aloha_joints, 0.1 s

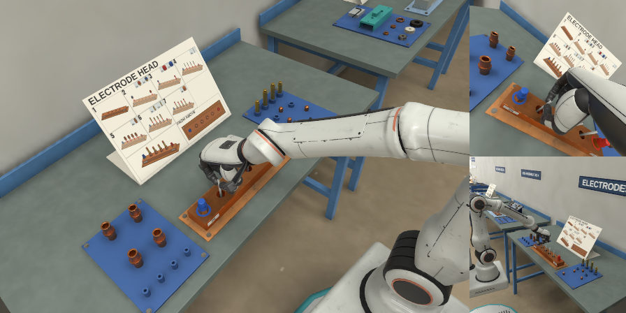R joints -13 -9 131 -16 19 11, 554 126 66, 9 3 -100, 99 13 9, 0, tips 24 54 154, 26 77 157, 9 62 94, -15 59 84, -31 58 76. Torso joints 408. Base. Camera 46 449 826, 54 -41 -73, -66 -75 -7
[-0.229, -0.165, 2.287, -0.277, 0.332, 0.189, 0.00, 0.024, 0.054, 0.154, 0.026, 0.077, 0.157, 0.009, 0.062, 0.094, -0.015, 0.059, 0.084, -0.031, 0.058, 0.076, 0.408, 0.000, 0.000, 0.000]

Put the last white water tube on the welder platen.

[-0.229, -0.161, 2.297, -0.285, 0.316, 0.206, 0.00, 0.024, 0.057, 0.154, 0.026, 0.075, 0.156, 0.009, 0.062, 0.095, -0.014, 0.058, 0.084, -0.030, 0.058, 0.076, 0.408, 0.000, 0.000, 0.000]
